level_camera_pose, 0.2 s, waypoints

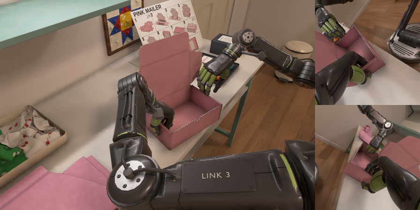R 206 510 701, -21 97 -15, -77 -26 -59, 36, tips 15 21 124, 21 73 125, 4 72 125, -13 73 122, -28 74 109. L 11 558 530, -10 99 -7, -83 -12 -55, 4, tips 15 -37 123, 21 -56 124, 4 -56 123, -12 -55 121, -28 -57 109. Base. Camera 596, 0 64 77, 100 0 0
R552627425479597485423474441036t500500500i500500500m500500500r500500500l500500500 L503640382490599493417488445004t500500500i500500500m500500500r500500500l500500500 B500500500

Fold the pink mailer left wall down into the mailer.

R552629425481597485423476441037i500499500m501501503 L503640383490599493417488445003i499499500m500499500r500500499l500499500
